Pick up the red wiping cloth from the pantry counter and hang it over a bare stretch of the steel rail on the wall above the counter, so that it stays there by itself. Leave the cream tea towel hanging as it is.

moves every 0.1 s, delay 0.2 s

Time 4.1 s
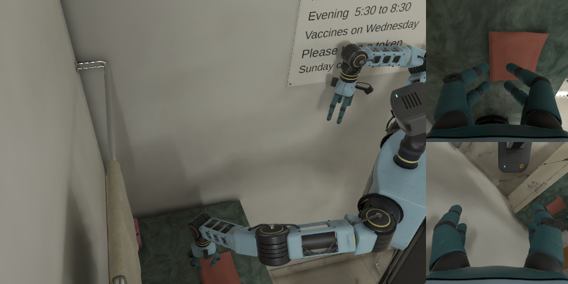C540 R622698530500600500449500414112t519434631i519566631m481566631r481434631e696658545 L496804435504600501597496526025t519522630i519481629m481481629r481520630e545711392

Li500498500m500498500
hold
hold
L502498499
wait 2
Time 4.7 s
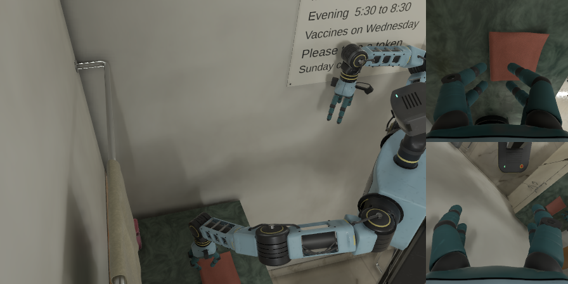C540 R622698531500600500449500414112t519434631i519566631m481566631r481434631e696658545 L496804436503600501597497526033t519525631i519475631m481475631r481525631e545711391

hold
L501504500
L501509499
L501518499
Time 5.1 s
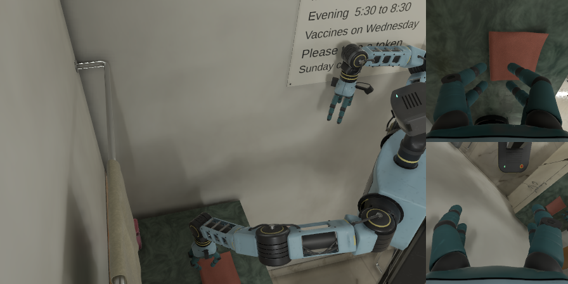C540 R622698530500600500449500414112t519434631i519566631m481566631r481434631e696658545 L496803435503600501597497526033t519525631i519475631m481475631r481525631e545711391

L501525499
L501532499500501500500
L500535499
L500534498
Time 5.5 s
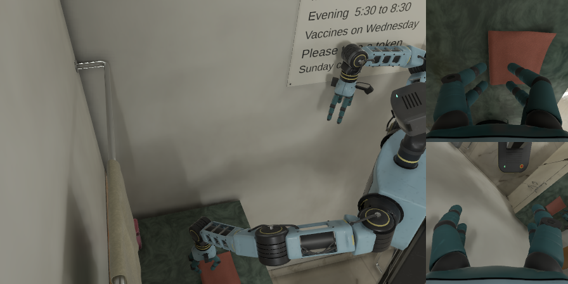C540 R622698530500600500449500414112t519434631i519566631m481566631r481434631e696658545 L496810435504600501597496526033t519525631i519475631m481475631r481525631e545714393

L501529498
L501520499
L501513499
L501508499
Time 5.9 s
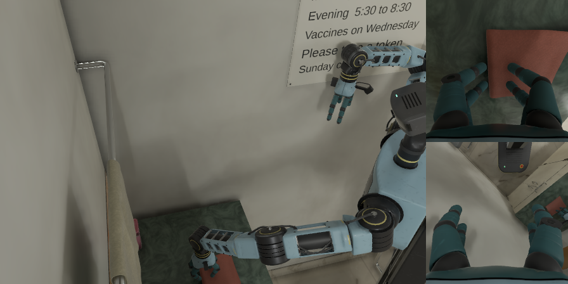C540 R622698531500600500449500414112t519434631i519566631m481566631r481434631e696658545 L496822435504600501597496525033t519525631i519475631m481475631r481525631e547723399

L501505500
hold
hold
hold
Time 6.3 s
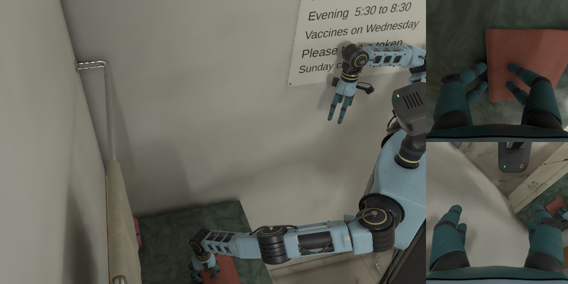C540 R623698531500600500449500414112t519434631i519566631m481566631r481434631e696658546 L496823435504600501597496525033t519525631i519475631m481475631r481525631e548726401

L501505499
Lt500501501
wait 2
L502504500t500495499i500508498m500508498r500492498
L503503500t500489497i500517495m500517495r500483495
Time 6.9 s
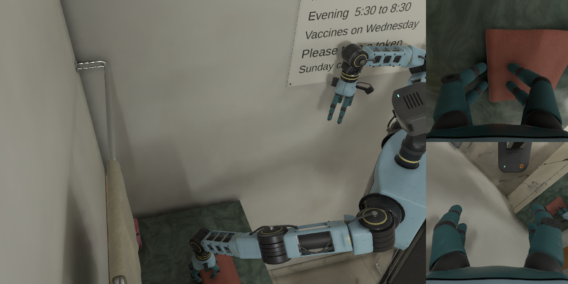C540 R623698531500600500449500414112t519434631i519566631m481566631r481434631e696658546 L496824435504600501597496525033t518525631i519475631m481475631r481525631e548726402

Lt500482494i500527490m500527490r500473490
L502502499t500480493i500528487m500528487r500471487
L503501499i500519491m500519491r500480491
L504500500t500490497i500513495m500515494r500484494
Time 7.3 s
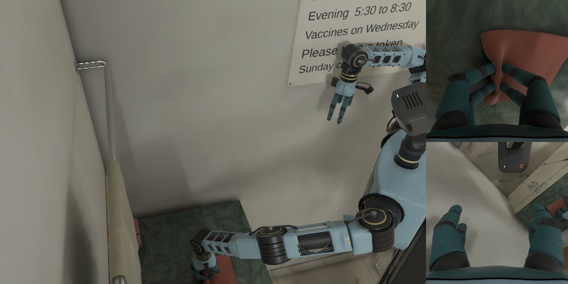C540 R623698531500600500449500414112t519434631i519566631m481566631r481434631e696658545 L496824435504600501597496525003t518512627i519493626m481491626r481510627e548726401

L505500500t500491497i500512495m500514494r500486494
Lt500489496i500516493m500518492r500482492
L504501499i500517492r500482491
L504501500t500487495i500520490m500521489r500479489
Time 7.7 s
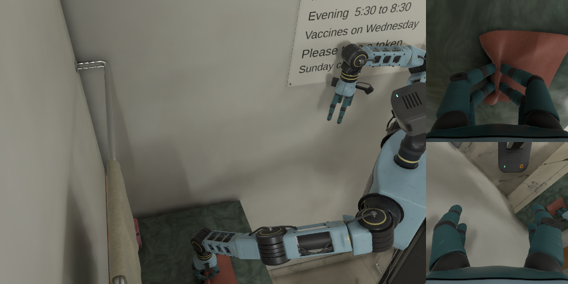C540 R623698530500600500449500414112t519434631i519566631m481566631r481434631e696658545 L497824435503600501597497525003t518511628i519492627m481490627r481509628e548725400

L505501500t500486494i500522487m500524487r500477487
Lt501485493i500523486m500525486r500476486
L504501500i500524486
L504501500
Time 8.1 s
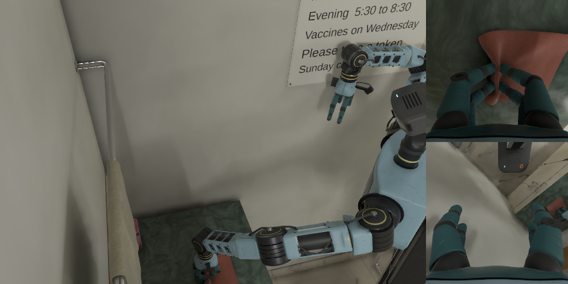C540 R623698531500600500449500414112t519434631i519566631m481566631r481434631e696658545 L498824436503600501597497525002t518510628i519492628m481491628r481509628e548725399

L504501500t500485493
Lr500475486
hold
hold
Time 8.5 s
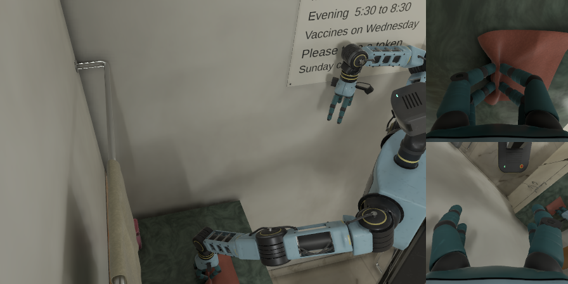C540 R623698531500600500449500414112t519434631i519566631m481566631r481434631e696658546 L499824436503600501597497525002t518510628i519492628m481491628r481509628e547724399

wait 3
R501497499 L502499499
R501491499e499491500 L502493499e500492501
R501482499e499482500 L502483499r500475485e500483501
R501473499e499474500 L501473500e500474500
R502469499e498471499 L502468499e499471498
R502470499e498472499 L502469499e500472500
